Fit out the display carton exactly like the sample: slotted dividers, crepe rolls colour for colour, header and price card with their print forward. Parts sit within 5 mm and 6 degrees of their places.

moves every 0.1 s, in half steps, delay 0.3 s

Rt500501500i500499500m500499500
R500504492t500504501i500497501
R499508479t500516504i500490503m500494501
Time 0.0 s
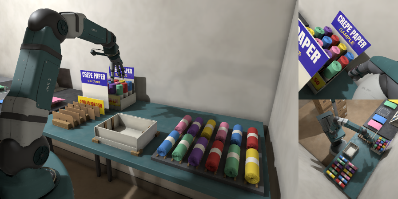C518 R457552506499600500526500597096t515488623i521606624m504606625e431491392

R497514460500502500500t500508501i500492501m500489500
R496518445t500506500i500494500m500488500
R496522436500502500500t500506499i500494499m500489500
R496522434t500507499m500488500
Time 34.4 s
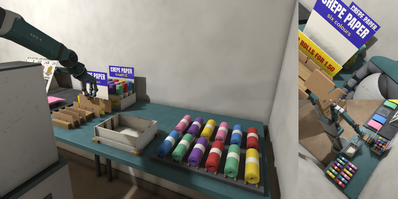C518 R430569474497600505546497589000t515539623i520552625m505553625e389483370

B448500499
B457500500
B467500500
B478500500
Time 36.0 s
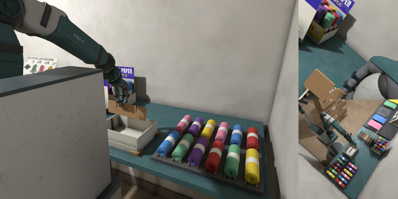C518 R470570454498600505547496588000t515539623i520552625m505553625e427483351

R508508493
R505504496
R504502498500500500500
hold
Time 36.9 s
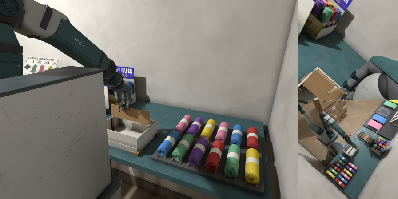C518 R473574451501600507547494588000t515539624i522552625m505553625e427483350

R500512500
R498512501
R498512501
R500512500
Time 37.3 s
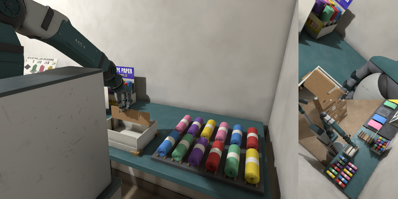C518 R473576451501600507547494588000t515539624i522552625m505553625e427483351

R500512500
R500512500
R500512500
R500512500
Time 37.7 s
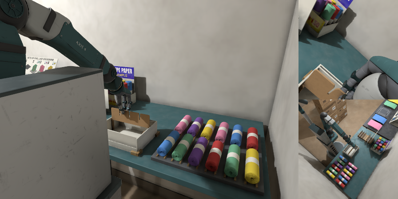C518 R473578451501600507547494588000t515539624i522552625m505553625e428483352

R500512500
R500512500
R502512499t502515494
R502510499
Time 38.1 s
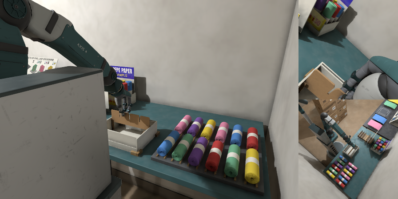C518 R473581451501600507547494588000t515539624i522552625m505553625e429484354

R500510500
R498512501
R500512500
R500512500
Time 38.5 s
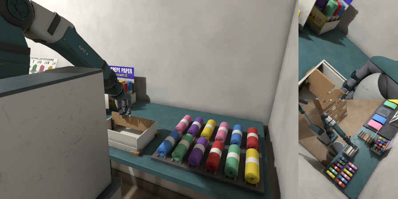C518 R473583451501600507547494588000t515540624i522552625m505553625e429484355

R502512499
R500512500
R500512500
R499512498
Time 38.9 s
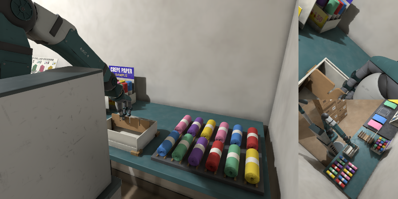C518 R473586452501600507547494588000t515540624i522552625m505553625e430484356

R499512498
R500512500
R500512500
R500512500
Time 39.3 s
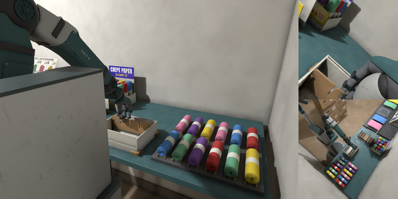C518 R473589451501600507547494588000t515540624i522552625m505553625e431485358

R501512497
R502512499
R500510500
R500506500
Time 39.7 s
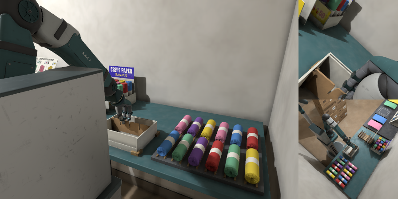C518 R473591451501600507547494588000t515540624i522552625m505553625e431485359

hold
R500500500
hold
hold
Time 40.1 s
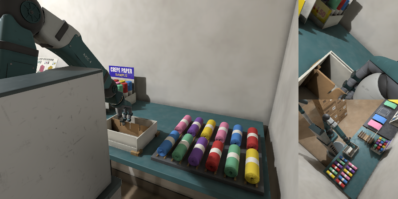C518 R473592451501600507547493588000t515540624i522552625m505553625e432485360

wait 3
Rt501508497i499495498m500497498
Rt499500500i500499500m500499500
Rt500498500i500502500m500502500
Rt500496500i500504500m500504500
Rt500494500i500509500m500508500
Rt500494500i500508500
Rt500497500i500505500
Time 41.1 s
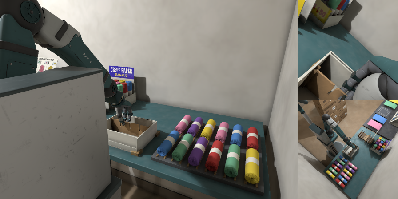C518 R473592451501600507547494588001t515537624i522554625m504554625e432485360

hold
hold
hold
R500494500
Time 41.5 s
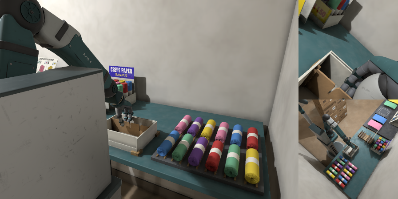C518 R473592451501600507547494588014t515532624i521561625m504561625e432485360

R500486500
R500474500
R500462500
R500454500
R500452500
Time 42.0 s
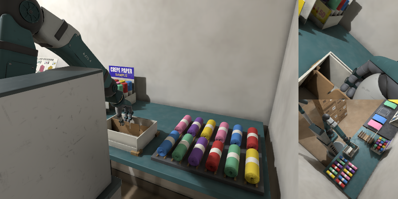C518 R473591451501600507547494588014t515532624i521561625m504561625e432485359

R500460500
R502472499
R502484499
hold
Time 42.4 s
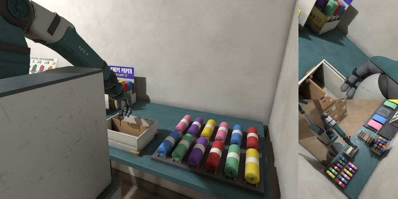C518 R473582451501600507547494588014t515532624i521561625m504561625e429484354

R500498500
hold
hold
Rt500499501i500502501m500499500
